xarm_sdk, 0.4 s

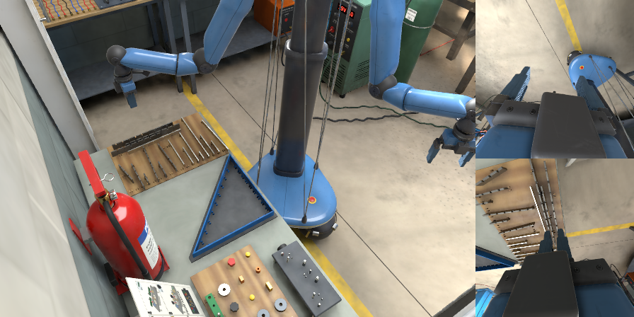R 193 -682 207, 0 0 -100, -77 -64 0, 13. L 343 502 233, 0 0 -100, 0 -100 0, 94. Base. Camera 1222 -51 1154, -64 -12 -76, -17 99 -2
right.set_servo_cartesian([193.4, -682.4, 207.0, -179.9, 0.0, -50.2])
right.set_gripper_position(120)
left.set_servo_cartesian([342.9, 502.3, 233.3, -180.0, 0.0, 0.0])
left.set_gripper_position(850)
base.move(0.0, 0.0, 0.0)

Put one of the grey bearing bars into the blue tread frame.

right.set_servo_cartesian([193.6, -681.5, 196.6, -180.0, 0.0, -50.2])
left.set_servo_cartesian([343.1, 503.3, 222.1, -180.0, 0.0, 0.0])
base.move(0.0, 0.2, 0.0)
